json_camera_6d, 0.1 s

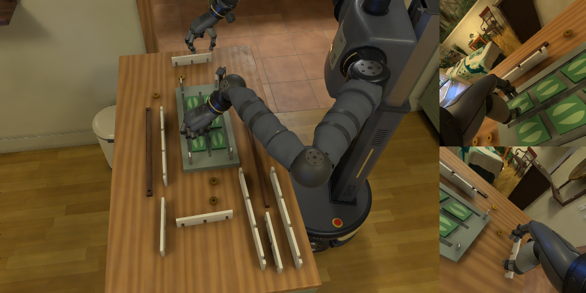R -63 -359 1300, 0 61 79, -99 11 -9, 48, tips 15 15 124, 23 78 125, 6 78 126, -10 40 66, -21 39 60. L -69 -41 1124, 0 61 79, 99 -12 9, 24, tips 15 -27 124, 24 -66 125, 6 -66 125, -10 -40 66, -22 -39 60. Base. Camera 930, 0 -61 -79
{"right": {"position": [-0.063, -0.359, 1.300], "rotation": [0.143, 0.782, -0.607, -0.990, 0.112, -0.090], "gripper": 0.048, "thumb": [0.015, 0.015, 0.124], "index": [0.023, 0.078, 0.125], "middle": [0.006, 0.078, 0.126], "ring": [-0.010, 0.040, 0.066], "little": [-0.021, 0.039, 0.060]}, "left": {"position": [-0.069, -0.041, 1.124], "rotation": [-0.144, -0.782, 0.606, 0.990, -0.115, 0.086], "gripper": 0.024, "thumb": [0.015, -0.027, 0.124], "index": [0.024, -0.066, 0.125], "middle": [0.006, -0.066, 0.125], "ring": [-0.010, -0.040, 0.066], "little": [-0.022, -0.039, 0.060]}, "base": [0.000, 0.000, 0.000]}

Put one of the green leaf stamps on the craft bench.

{"right": {"position": [-0.064, -0.359, 1.300], "rotation": [0.143, 0.782, -0.607, -0.990, 0.112, -0.089], "gripper": 0.048, "thumb": [0.015, 0.015, 0.124], "index": [0.024, 0.078, 0.125], "middle": [0.006, 0.078, 0.126], "ring": [-0.010, 0.040, 0.066], "little": [-0.021, 0.039, 0.060]}, "left": {"position": [-0.070, -0.034, 1.130], "rotation": [-0.144, -0.784, 0.604, 0.989, -0.105, 0.100], "gripper": 0.042, "thumb": [0.015, -0.015, 0.124], "index": [0.024, -0.078, 0.125], "middle": [0.006, -0.078, 0.125], "ring": [-0.010, -0.040, 0.066], "little": [-0.021, -0.039, 0.060]}, "base": [0.000, 0.000, 0.000]}
